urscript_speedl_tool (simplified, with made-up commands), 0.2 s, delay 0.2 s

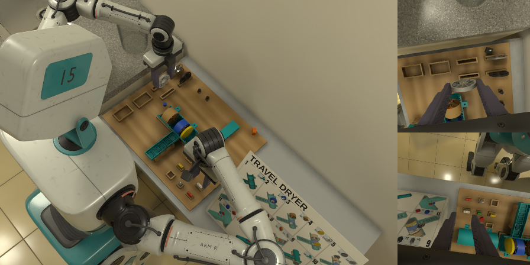R 91 1122 424, 0 100 0, -69 0 72, 34. L -40 1155 810, 0 100 0, 73 0 69, 57. Base. Camera 1279, 7 89 46, 100 -7 0

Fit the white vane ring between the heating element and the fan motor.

right: speedl(in_tool([0.000, 0.000, 0.000, 0.00, 0.00, 0.00]), a=5)
right: rq_move(186)
left: speedl(in_tool([-0.205, -0.079, 0.002, 0.03, 0.01, 0.00]), a=5)
left: rq_move(161)
set_base([0.000, 0.000, 0.00])
